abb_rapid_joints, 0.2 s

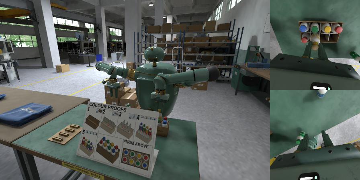R joints 133 60 -109 133 -105 105 -138, 369 -238 1020, 0 0 -100, -11 -99 0, 45. L joints 132 46 -113 126 137 -94 103, 400 182 1003, 0 0 -100, 2 -100 0, 22. Torso joints 266. Base. Camera 1215 505 1432, -80 -51 -31, -53 85 -1
T_ROB_R: MoveAbsJ [133.5,60.0,-108.7,132.7,-104.5,105.4,-137.7], vmax, fine, tool0;
T_ROB_R: g_MoveTo 44.5;
T_ROB_L: MoveAbsJ [132.1,45.8,-112.6,125.7,136.7,-94.1,102.9], vmax, fine, tool0;
T_ROB_L: g_MoveTo 21.6;
Set_torso [266.5];
Set_base [0.0,0.0,0.0];

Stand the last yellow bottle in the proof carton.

T_ROB_L: MoveAbsJ [131.5,45.9,-112.8,125.8,135.7,-93.6,102.8], vmax, fine, tool0;
T_ROB_L: g_MoveTo 16.7;
Set_base [0.0,0.1,0.0];
